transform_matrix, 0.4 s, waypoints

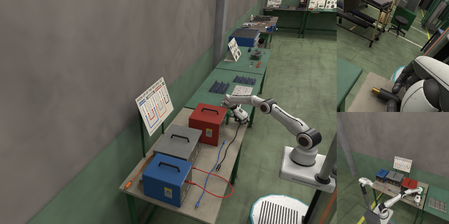R 569 -437 9, 3 -17 -98, -100 7 -4, 7, tips 25 47 154, 25 87 156, 9 64 89, -14 60 80, -31 60 72. Base. Camera 305 1560 1318, 39 -76 -52, -90 -44 -3
matrix: -0.078 -0.997 0.028 0.569 -0.982 0.072 -0.174 -0.437 0.171 -0.041 -0.984 0.009; gripper: 0.007; thumb: 0.025 0.047 0.154; index: 0.025 0.087 0.156; middle: 0.009 0.064 0.089; ring: -0.014 0.060 0.080; little: -0.031 0.060 0.072
base: 0.000 0.000 0.000

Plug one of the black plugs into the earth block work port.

matrix: -0.076 -0.996 0.036 0.569 -0.982 0.069 -0.174 -0.437 0.171 -0.048 -0.984 0.009; gripper: 0.014; thumb: 0.025 0.042 0.154; index: 0.024 0.091 0.156; middle: 0.009 0.063 0.097; ring: -0.014 0.058 0.088; little: -0.030 0.056 0.080
